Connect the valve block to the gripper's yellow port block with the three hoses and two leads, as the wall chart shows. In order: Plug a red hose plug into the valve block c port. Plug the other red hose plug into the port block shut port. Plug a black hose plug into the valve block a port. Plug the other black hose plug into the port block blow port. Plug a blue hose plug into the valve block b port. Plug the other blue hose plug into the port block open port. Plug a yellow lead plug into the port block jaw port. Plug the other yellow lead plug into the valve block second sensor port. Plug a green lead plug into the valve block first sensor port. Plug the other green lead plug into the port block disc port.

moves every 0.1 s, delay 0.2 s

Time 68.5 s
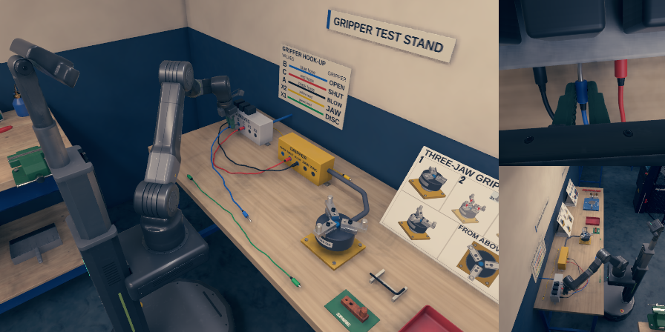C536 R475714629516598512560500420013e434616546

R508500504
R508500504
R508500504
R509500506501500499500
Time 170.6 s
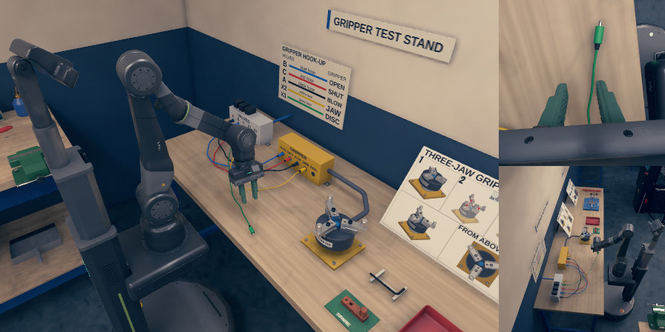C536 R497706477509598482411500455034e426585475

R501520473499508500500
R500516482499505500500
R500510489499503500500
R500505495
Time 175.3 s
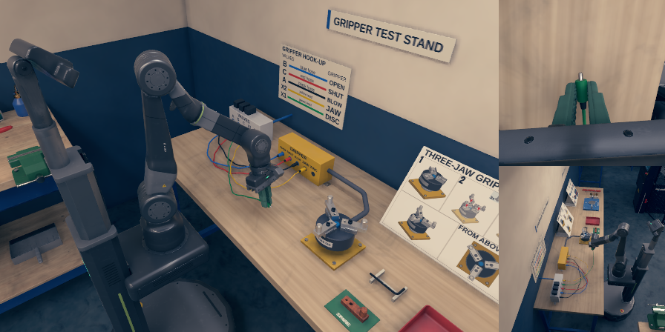C536 R514704480516598487438499421013e436586478

R512497517500485500500
R512498517500484500500
R513498518500484500500
R514497518500485499500
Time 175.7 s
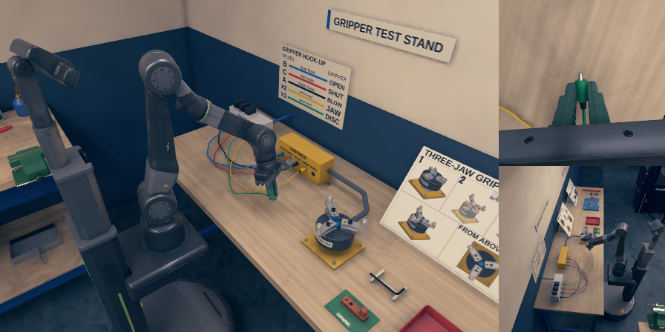C536 R519704486518598491456499410013e439587480

R513497518501485500500
R513497518501485500500
R513497518500485500500
R512498518500484500500
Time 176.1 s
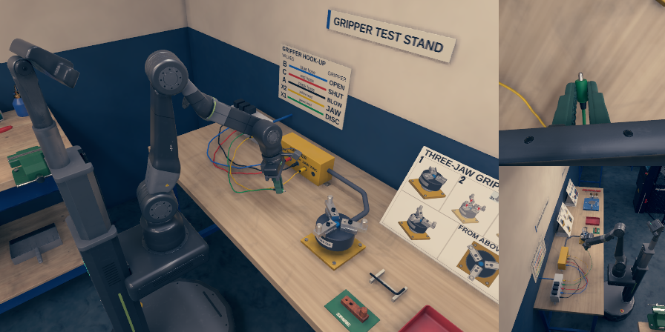C536 R526702496520598496482500402013e442588482

R512499518500484500500
R513500517500485499500
R512501517501485500500
R511502516501485500500
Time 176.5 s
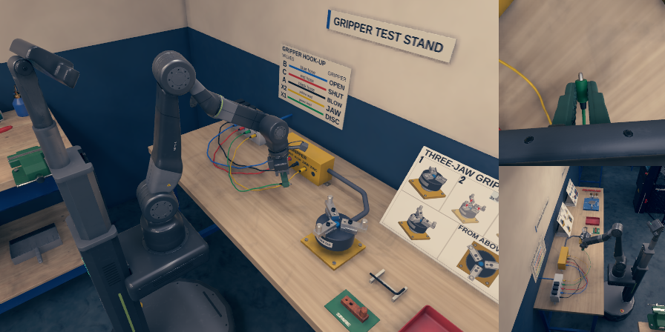C536 R531702503521598500503499400013e447589485

R511503515500484500500
R510505516500484500500
R511507516500485500500
R513508517500485499500
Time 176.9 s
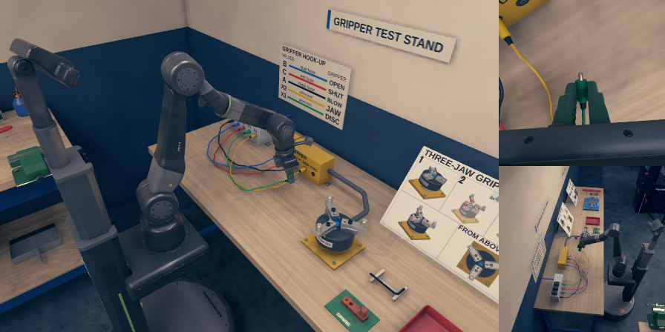C536 R537704511519598506530500405013e452591489

R515508518501485499500
R517509520501485500500
R520511521500486500500
R520512519500490500500
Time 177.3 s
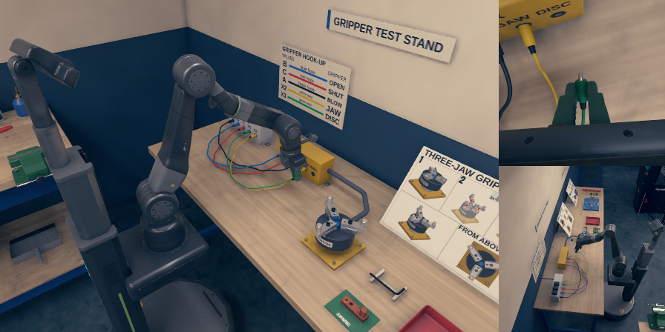C536 R543708518518598510549500413013e461595493

R518511515500493500500
R513508510500496499500
R509505506500498499500
R504501503
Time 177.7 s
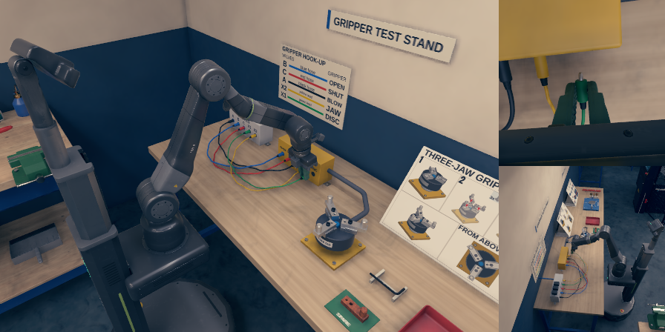C536 R551713525516598512559500419013e469601498

hold
hold
hold
hold
hold
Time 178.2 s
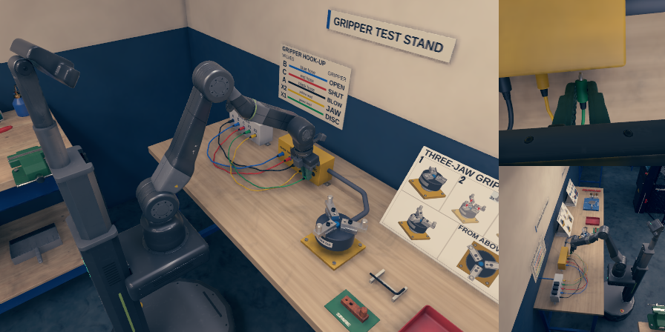C536 R552714526517598512559500419013e470601499

R499499499
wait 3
R501499501500499501500
R503499503
R504500503499500501500
R504499503
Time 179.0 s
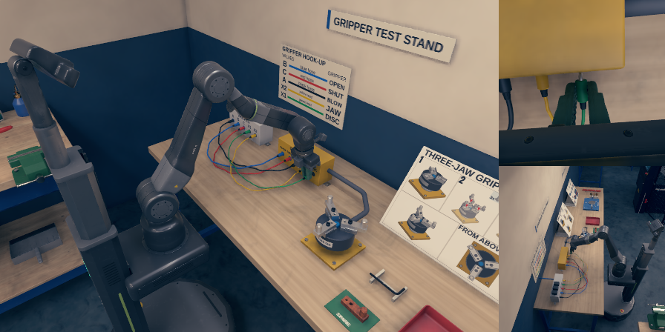C536 R553714526516598512560500420013e471602499

R504499503
R504499503
R504500503
R505500503
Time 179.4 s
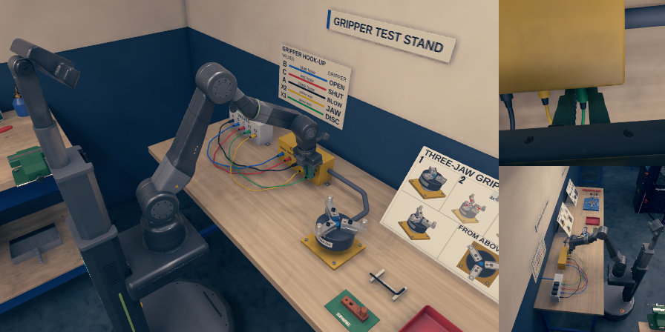C536 R555714528515598511560500420013e473603500

R506500504
R507501504501500499500
R506501504
hold
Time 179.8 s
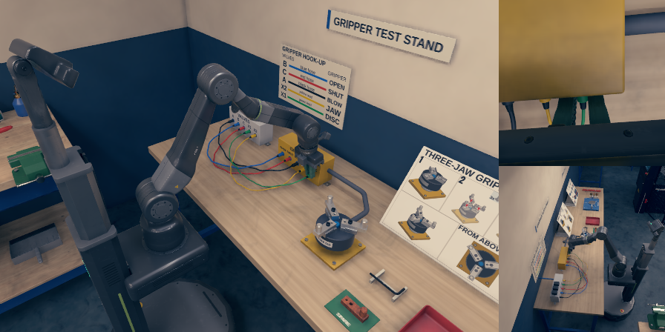C536 R557714529514598511560500420013e474604501

hold
R503500501
R502500499
R501500499
R500500498
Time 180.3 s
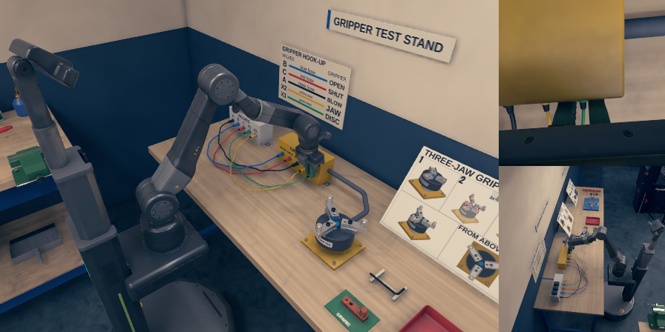C536 R557714529514598512560501420013e474604501

hold
hold
R500500498500500500515
hold
hold
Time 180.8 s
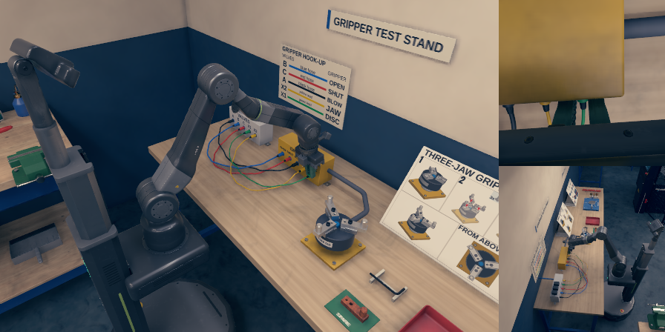C536 R557714529515598512560501420013e474604501

hold
R497495499
R495489498
R494484497
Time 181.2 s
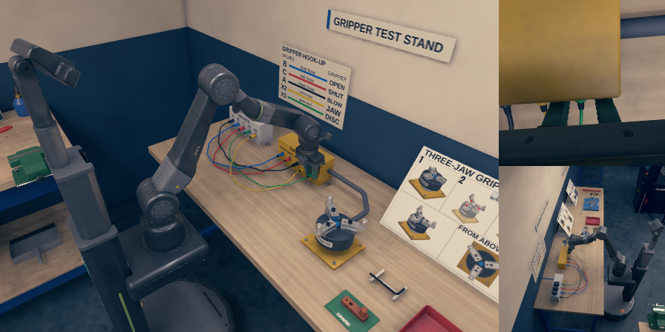C536 R557714528515598512560501420028e474604500

R494483496
R493480495500500500511
R489474493
R485471490500500499528
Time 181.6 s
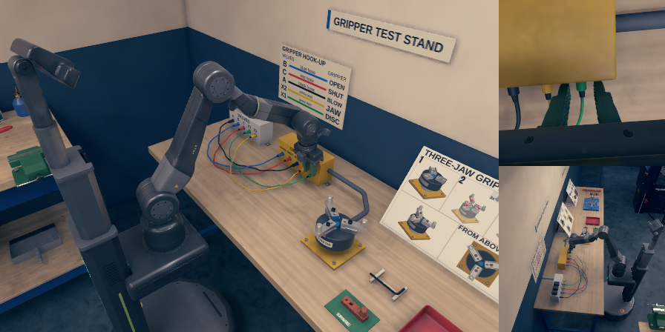C536 R555707527515598512560501420028e469600498

R483471487
R482473486500500500540
R481475486500500500523
R480476485500500500516
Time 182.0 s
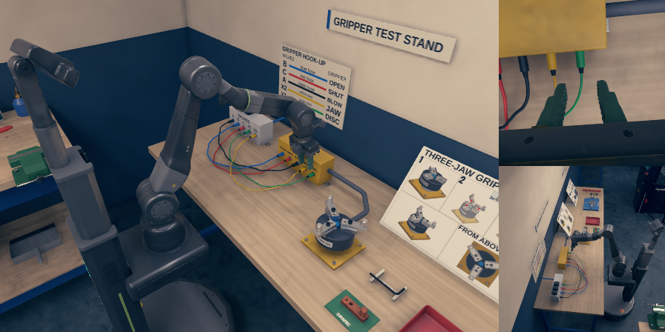C536 R548694522516598512560500420057e458594492

R480476484
R480477483500501500513
R480479483
R481482484500500500510
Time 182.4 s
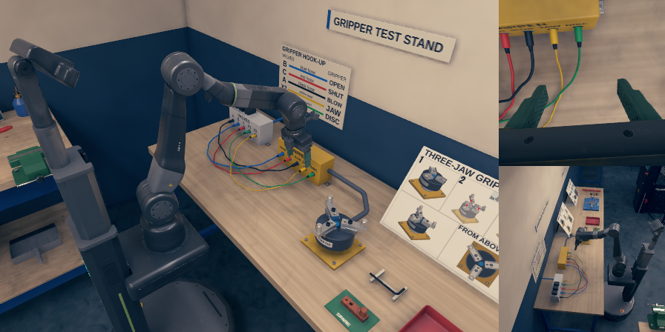C536 R540684515516598513560500420093e447589485

R482485486
R485489488500500500504
R489493491
R493496495
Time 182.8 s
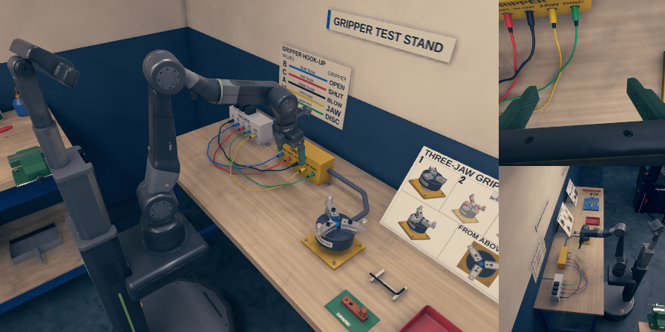C536 R532677509517598513560500420110e437586480

hold
hold
hold
hold
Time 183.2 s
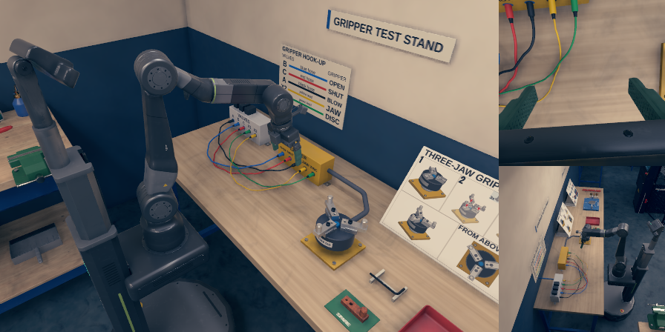C536 R530675507517598513559500420110e435586479

hold
hold
hold
hold
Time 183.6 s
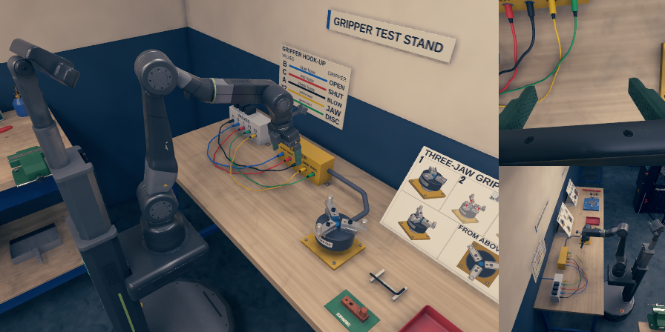C536 R530675507517598513559500420110e435586479

hold
hold
hold
hold
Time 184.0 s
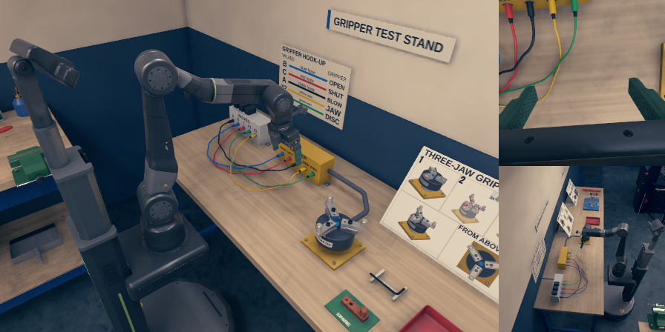C536 R530675507517598513559500420110e435586479

done
